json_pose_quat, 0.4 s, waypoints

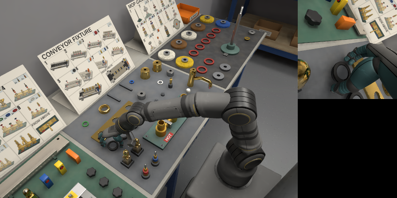R 489 234 18, 0 0 -100, 88 47 0, 56, tips 13 5 105, 20 73 106, 5 74 105. Base. Camera 85 541 779, 41 -56 -72, -81 -59 -1
{"arm": {"position": [0.489, 0.234, 0.018], "rotation": [0.000, -0.514, -0.858, 0.001], "gripper": 0.056, "thumb": [0.013, 0.005, 0.105], "index": [0.020, 0.073, 0.106], "middle": [0.005, 0.074, 0.105]}, "base": [0.000, 0.000, 0.000]}

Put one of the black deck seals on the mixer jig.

{"arm": {"position": [0.489, 0.233, 0.018], "gripper": 0.032, "thumb": [0.013, 0.017, 0.105], "index": [0.020, 0.061, 0.106], "middle": [0.005, 0.061, 0.105]}}
